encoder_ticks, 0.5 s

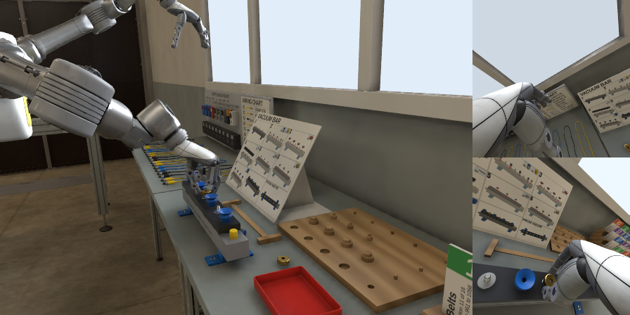R joints 23 81 -55 134 24 -81 109, 499 -416 97, 1 2 -100, 78 -62 0, 12, tips 15 31 134, 17 69 136, 7 48 68, -11 46 60. L joints 110 37 -68 71 -102 89 -123, 674 -30 505, 0 0 -100, -100 0 0, 104, tips 9 10 133, 25 -112 135, 6 -113 135, -11 -113 131. Torso joints 770. Camera 86 -1242 415, 51 82 -24, 84 -54 -5
2314,2969,1419,3573,2318,1132,3285,12,15,31,134,17,69,136,7,48,68,-11,46,60,3302,2466,1279,2855,884,3060,654,104,9,10,133,25,-112,135,6,-113,135,-11,-113,131,770

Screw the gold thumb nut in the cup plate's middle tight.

2369,2876,1430,3559,2405,880,3467,0,16,41,131,18,57,132,7,48,69,-11,46,61,3305,2467,1280,2854,886,3063,653,104,9,10,133,25,-112,135,6,-113,135,-11,-113,131,768
